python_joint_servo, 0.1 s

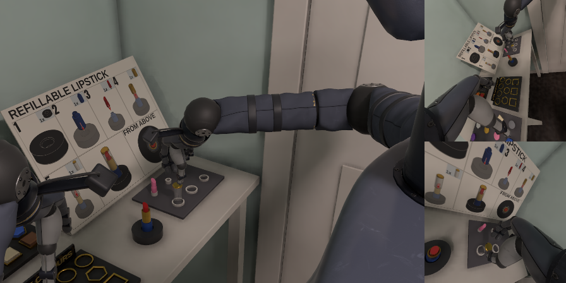R joints 65 51 -75 91 -143 69 -111, 637 -318 96, 4 -2 -100, 93 -37 5, 31, tips 15 23 124, 24 70 125, 6 70 125, -10 41 65, -21 39 59. L joints 46 23 -31 122 50 -103 17, 473 75 231, 0 0 -100, -74 67 0, 96, tips 15 12 123, 21 -106 124, 4 -106 125, -13 -107 122, -28 -104 102. Torso joints 704. Base. Camera 16 292 662, 56 -67 -49, -77 -64 0
right.servo_j([1.138, 0.888, -1.313, 1.596, -2.487, 1.196, -1.935])
right.gripper.move(0.031)
right.move_thumb(0.015, 0.023, 0.124)
right.move_index(0.024, 0.070, 0.125)
right.move_middle(0.006, 0.070, 0.125)
right.move_ring(-0.010, 0.041, 0.065)
right.move_little(-0.021, 0.039, 0.059)
left.servo_j([0.802, 0.405, -0.550, 2.138, 0.872, -1.796, 0.290])
left.gripper.move(0.096)
left.move_thumb(0.015, 0.012, 0.123)
left.move_index(0.021, -0.106, 0.124)
left.move_middle(0.004, -0.106, 0.125)
left.move_ring(-0.013, -0.107, 0.122)
left.move_little(-0.028, -0.104, 0.102)
torso.move(0.704)
base.move(0.000, 0.000, 0.000)

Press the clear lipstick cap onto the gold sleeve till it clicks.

right.servo_j([1.112, 0.893, -1.318, 1.577, -2.503, 1.147, -1.930])
right.gripper.move(0.032)
right.move_thumb(0.015, 0.024, 0.124)
right.move_middle(0.007, 0.070, 0.125)
right.move_ring(-0.010, 0.040, 0.066)
